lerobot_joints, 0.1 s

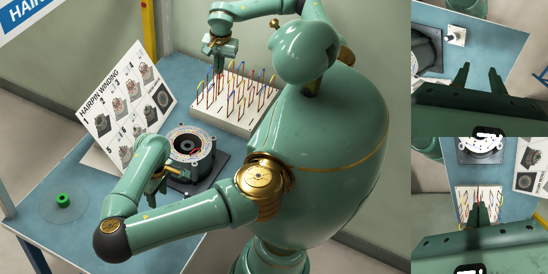R joints 93 61 -89 116 -125 112 -84, 398 -283 304, 0 -1 -100, 97 22 0, 2. L joints 86 54 -98 130 110 -99 107, 329 207 221, -1 0 -100, 0 100 0, 44. Torso joints 497. Base. Camera -148 823 1334, 31 -59 -74, -87 -49 2
{"right_j1.pos": 93.3, "right_j2.pos": 60.8, "right_j3.pos": -89.4, "right_j4.pos": 115.9, "right_j5.pos": -125.5, "right_j6.pos": 112.0, "right_j7.pos": -84.5, "right_grip.pos": 2, "left_j1.pos": 86.1, "left_j2.pos": 54.1, "left_j3.pos": -98.4, "left_j4.pos": 129.6, "left_j5.pos": 109.8, "left_j6.pos": -98.7, "left_j7.pos": 106.7, "left_grip.pos": 40, "t1.pos": 497.3, "forward.pos": 0.0, "left.pos": 0.0, "turn_left.pos": 0.0}

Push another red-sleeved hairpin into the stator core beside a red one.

{"right_j1.pos": 92.4, "right_j2.pos": 54.3, "right_j3.pos": -88.4, "right_j4.pos": 119.1, "right_j5.pos": -125.2, "right_j6.pos": 111.9, "right_j7.pos": -80.2, "right_grip.pos": 0, "left_j1.pos": 86.2, "left_j2.pos": 54.1, "left_j3.pos": -98.4, "left_j4.pos": 129.7, "left_j5.pos": 109.8, "left_j6.pos": -98.7, "left_j7.pos": 106.7, "left_grip.pos": 40, "t1.pos": 497.2, "forward.pos": 0.0, "left.pos": 0.1, "turn_left.pos": 0.0}
